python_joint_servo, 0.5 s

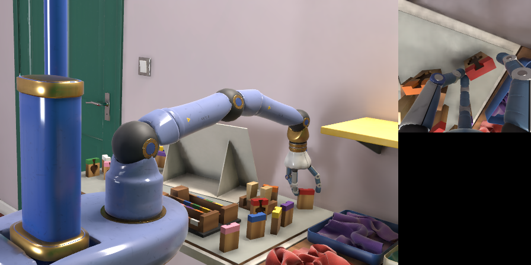R joints -2 72 -20 38 21 66 90, 735 -60 74, 12 -2 -99, -20 -98 0, 44, tips 0 -8 147, 63 37 146, -8 5 147. Torso joints 575. Base. Camera -627 -831 574, 72 66 -20, 68 -73 6
arm.servo_j([-0.028, 1.253, -0.357, 0.666, 0.358, 1.143, 1.575])
arm.gripper.move(0.044)
arm.move_thumb(0.000, -0.008, 0.147)
arm.move_index(0.063, 0.037, 0.146)
arm.move_middle(-0.008, 0.005, 0.147)
torso.move(0.575)
base.move(0.000, 0.000, 0.000)

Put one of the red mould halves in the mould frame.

arm.gripper.move(0.021)
arm.move_index(0.044, 0.026, 0.150)
arm.move_middle(-0.007, 0.004, 0.147)
